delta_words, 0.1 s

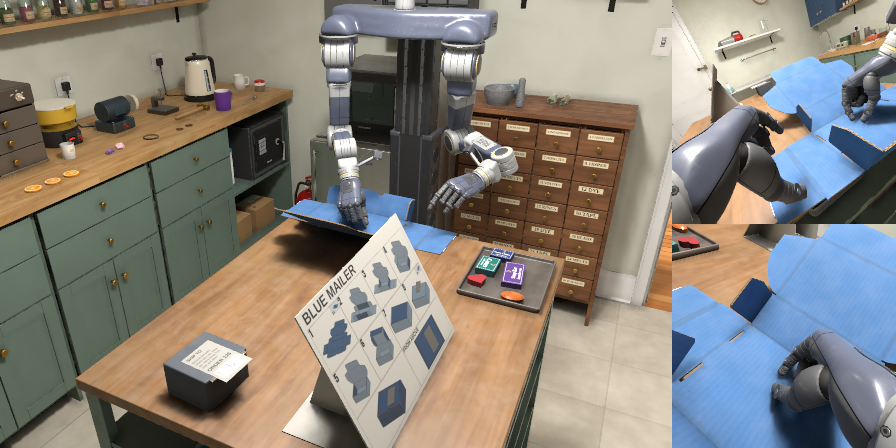R 74 787 1577, 34 94 -7, -26 2 -97, 3, tips 15 34 124, 15 61 125, 7 44 74, -10 40 66, -21 39 59. L 288 719 1530, -56 83 -4, 61 45 65, 53, tips 15 0 124, 15 -94 126, 6 -43 75, -10 -40 66, -21 -39 60. Base. Camera 1685, -1 45 89, 100 2 0

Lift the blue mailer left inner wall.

R right 1 down 20 away 5 tipaway 2 open 13t498495501i497516503m500500499r500500499l500500500 L right 14 down 4 away 6 tipnear 9 cw 2 tipright 1 close 1t501500500i500500500m500500500r500500500l501500500 B500500500
